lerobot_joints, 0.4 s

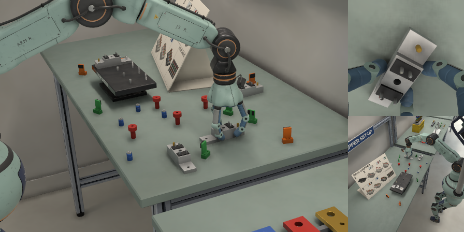R joints 15 53 59 2 61 71, 618 -171 23, 0 0 -100, 5 -100 0, 43, tips 0 -36 147, 25 15 147, -19 13 147. Torso joints 285. Base. Camera 21 -1386 724, 31 85 -43, 93 -37 -6
{"j1.pos": 15.1, "j2.pos": 52.5, "j3.pos": 59.4, "j4.pos": 1.9, "j5.pos": 61.0, "j6.pos": 71.1, "grip.pos": 30, "thumb_x.pos": 0.0, "thumb_y.pos": -35.6, "thumb_z.pos": 147.0, "index_x.pos": 25.3, "index_y.pos": 14.6, "index_z.pos": 146.9, "middle_x.pos": -19.4, "middle_y.pos": 12.5, "middle_z.pos": 147.1, "t1.pos": 285.0, "forward.pos": 0.0, "left.pos": 0.0, "turn_left.pos": 0.0}

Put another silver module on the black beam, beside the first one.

{"j1.pos": 15.0, "j2.pos": 52.5, "j3.pos": 59.5, "j4.pos": 1.9, "j5.pos": 61.0, "j6.pos": 71.2, "grip.pos": 5, "thumb_x.pos": 0.0, "thumb_y.pos": -0.9, "thumb_z.pos": 131.2, "index_x.pos": -12.9, "index_y.pos": -7.8, "index_z.pos": 121.7, "middle_x.pos": 16.2, "middle_y.pos": -10.3, "middle_z.pos": 119.6, "t1.pos": 285.1, "forward.pos": 0.0, "left.pos": 0.0, "turn_left.pos": 0.0}
